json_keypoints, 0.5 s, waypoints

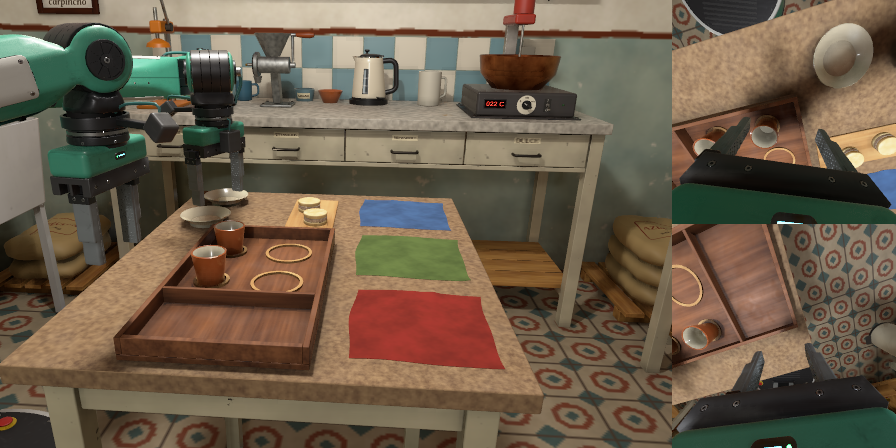R 592 -8 140, 0 0 -100, 18 -98 0, 60. L 507 323 107, 1 0 -100, 10 100 0, 96. Base. Camera 1058 -436 373, -37 87 -34, 92 39 1
{"right": {"points": [592.1, -8.0, 260.4, 585.3, 31.8, 140.5, 599.4, -47.1, 140.3]}, "left": {"points": [506.3, 322.6, 227.1, 512.6, 380.4, 107.1, 501.4, 265.0, 107.0]}, "base": [0.0, 0.0, 0.000]}

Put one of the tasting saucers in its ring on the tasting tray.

{"right": {"points": [592.2, -8.0, 260.4, 585.4, 31.6, 140.4, 599.5, -47.2, 140.3]}, "left": {"points": [403.0, 413.1, 208.5, 424.7, 473.9, 88.3, 381.0, 351.7, 88.6]}}
